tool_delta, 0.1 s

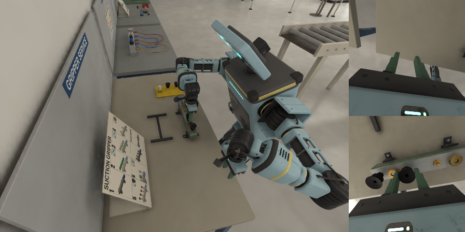R 100 763 768, 0 100 -1, -21 0 98, 40. L 236 689 360, 0 100 0, -24 0 97, 40. Base. Camera 877, 1 70 71, 100 -1 0

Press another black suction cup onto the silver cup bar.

R500501500500500500516 L500500500 B500500500
